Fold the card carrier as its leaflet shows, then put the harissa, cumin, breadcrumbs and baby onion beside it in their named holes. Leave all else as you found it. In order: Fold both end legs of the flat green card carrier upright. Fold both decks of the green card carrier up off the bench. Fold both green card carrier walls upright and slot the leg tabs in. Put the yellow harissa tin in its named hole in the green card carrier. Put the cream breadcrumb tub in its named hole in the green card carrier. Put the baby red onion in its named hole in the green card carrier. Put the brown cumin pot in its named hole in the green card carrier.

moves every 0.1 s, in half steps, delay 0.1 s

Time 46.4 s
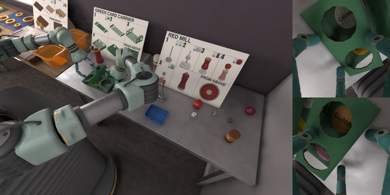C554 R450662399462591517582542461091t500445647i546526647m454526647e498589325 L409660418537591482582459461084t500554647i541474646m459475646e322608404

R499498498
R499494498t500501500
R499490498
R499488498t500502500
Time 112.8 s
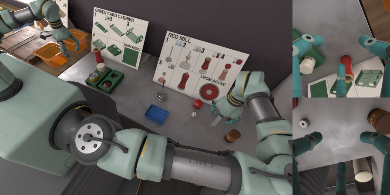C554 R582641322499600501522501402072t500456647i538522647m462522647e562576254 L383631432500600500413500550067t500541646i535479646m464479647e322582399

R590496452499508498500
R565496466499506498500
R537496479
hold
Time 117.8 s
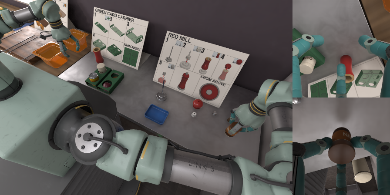C554 R593640316500600500516500401036t500474646i523513646m478513646e562576252 L384631432500600500413500550067t500541646i535479646m464479647e322582399

R364486561
R359494562e508486539
R357496563e511482553
R357498561e511480565
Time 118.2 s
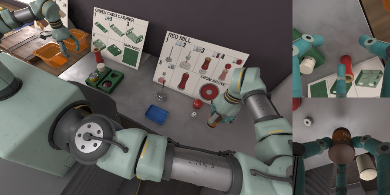C554 R573638325501600500516500401036t500474646i523513646m478513646e562575254 L383631432500600500413500550067t500541646i535479646m464479647e322582399

R357498561e511476573
R359496562e510478586
R359496562
R359496562
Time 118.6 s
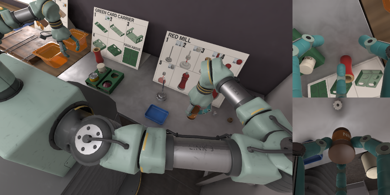C554 R551638335501600500516500401036t500474646i523513646m478513646e564571265 L383631432500600500413500550067t500541646i535479646m464479647e322582399

R360498560i481491492
R361498562
R363498565
R365498571
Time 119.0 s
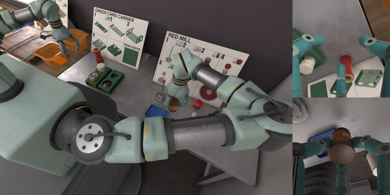C554 R529638345501600500516500401036t500474646i523513646m478513646e564569283 L383631432500600500413500550067t500541646i535479646m464479647e322583399

R369498579
R373498586
R378498591
R381496594
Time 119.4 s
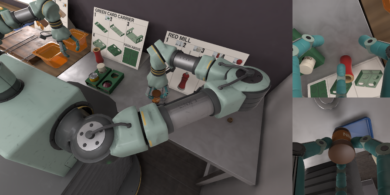C554 R509638358501600500516499401036t500474646i523514646m478513646e559568306 L383631432500600500413500550067t500541646i535479646m464479647e322583399

R383498595
R383496597
R383498597
R383498597
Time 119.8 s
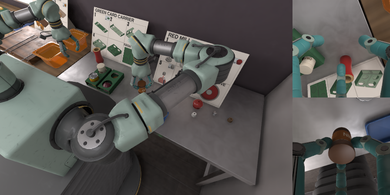C554 R491638373501600499516499401036t500475646i523514646m478513646e548569329 L383631432500600500413500550067t500541646i535479646m464479647e322583399

R383498597
R385498595i482490492m519491491
R385496595
R385496595
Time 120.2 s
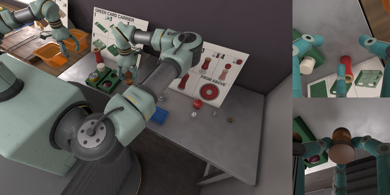C554 R473638389501600499515499401036t500475646i523514646m478513646e531569347 L383631432500600500413500550067t500541646i535479646m464479647e322583399

R386498594
R396502586
R412508574
R437516551
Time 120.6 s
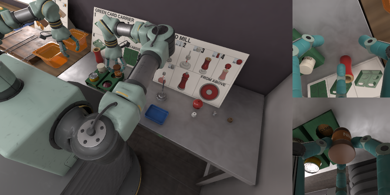C554 R455638404501600499516499401036t500475646i523514646m478513646e512570359 L383631432500600500413500550067t500541646i535479646m464479647e322583399

R458522532
R479518515
R492510506
hold
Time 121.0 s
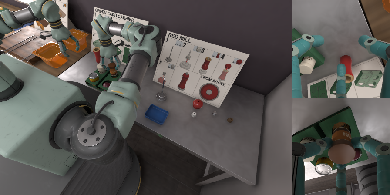C554 R448642410500600499516499401036t500475646i523514646m478513646e501573364 L383631432500600500413500550067t500541646i535479646m464479647e322583399

R501498498502500501500
hold
hold
R501504496m519492491
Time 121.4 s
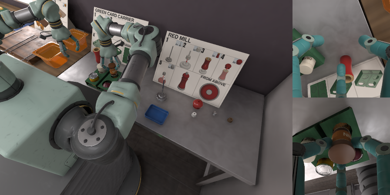C554 R448642410500600500516500401036t500475646i523514646m478513646e501573364 L383631432500600500413500550067t500541646i535479646m464479647e322583399

R499514496
R499526496
R499534496
R501538498
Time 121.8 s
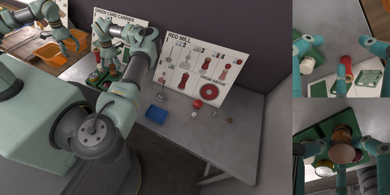C554 R448645410500600500516500401036t500475646i523514646m478514646e501575364 L383631432500600500413500550067t500541646i535479646m464479647e322583399

R501538496
R501534498
R501530496
R501524496
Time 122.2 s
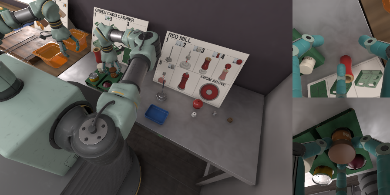C554 R448651410500600500516500401036t500475646i523514646m478514646e501579364 L383631432500600500413500550067t500541646i535479646m464479647e322583399

R501516496t500510496i486492494m515493494
Rt500503499i495497499m505498499
R501504498t500499500i501500500m499500500
Rt500498500i502501500m498501500
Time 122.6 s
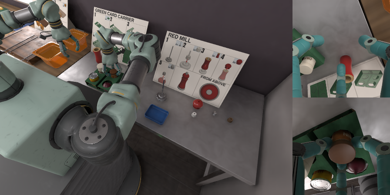C554 R448654410500600500516500401038t500474646i524514646m478514646e501581364 L383631432500600500413500550067t500541646i535479646m464479647e322583399

Rt500497500i502502500m497502500
Rt500496500i503502500m497502500
Rt500490500i508504500m491505500
Ri507504500m492504500
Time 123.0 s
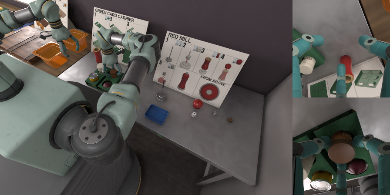C554 R448654410500600500515500401045t500470646i527516646m474516646e500581364 L383631432500600500413500550067t500541646i535479646m464479647e322583399

R501496496
Rt500497501m497501500
hold
hold
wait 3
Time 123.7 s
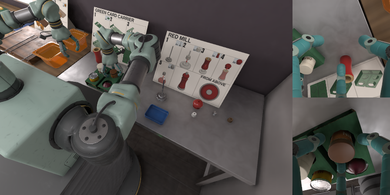C554 R448654410500600500516500401061t500461647i533519647m467519646e501581364 L383631432500600500413500550067t500541646i535479646m464479647e322583399

R503498495
hold
hold
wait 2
R501476498
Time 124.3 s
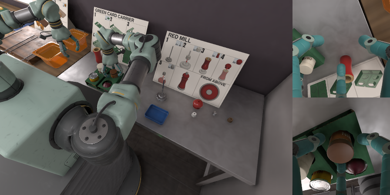C554 R448654410500600500516500401061t500461647i533519647m467519646e501581364 L383631432500600500413500550067t500541646i535479646m464479647e322583399

R503452495t500499500i502501500m498501500
R510420484
R523402467t500496500i503502500m496502500
R541402441t500496500i503502500
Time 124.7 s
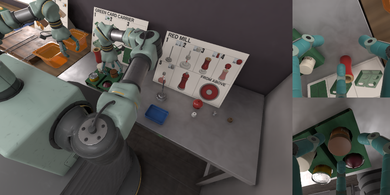C554 R449647409500600500516500401064t500460647i535520646m465520646e502578364 L383631432500600500413500550067t500541646i535479646m464479647e322583399

R557412420t500496500i503502500m497502500
R567426404t500495500i504502500m496502500
R573432397
R574434396t500494500i505503500m495503500
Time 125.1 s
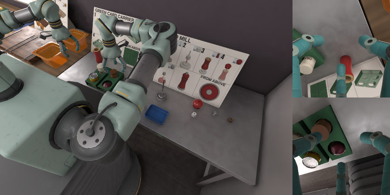C554 R457634398500600501516501401074t500455647i538522646m461522646e513567358 L383631432500600500413500550067t500541646i535479646m464479647e322583399

R573436397t500497500i504502500
R564440407t500495500i505503500m495503500
R557450418
R544460437t500497500i503502500m497502500
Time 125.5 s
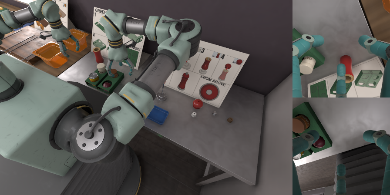C554 R468624382500600501516501401085t500449647i543525647m457525646e528560348 L383631432500600500413500550067t500541646i535479646m464479647e322583399

R533470453i502501500
R520482470
hold
hold
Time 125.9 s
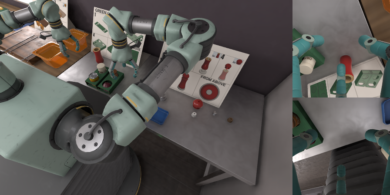C554 R473620375500600501516501401089t500448647i545526647m455526646e534557341 L383631432500600500413500550067t500541646i535479646m464479647e322583399

R501496496
hold
hold
hold
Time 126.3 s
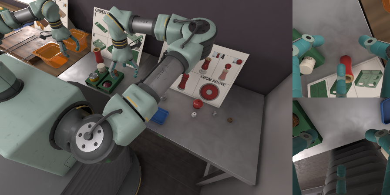C554 R473620375500600500516500401089t500448647i545526647m455526646e535557341 L383631432500600500413500550067t500541646i535479646m464479647e322583399

hold
hold
hold
hold
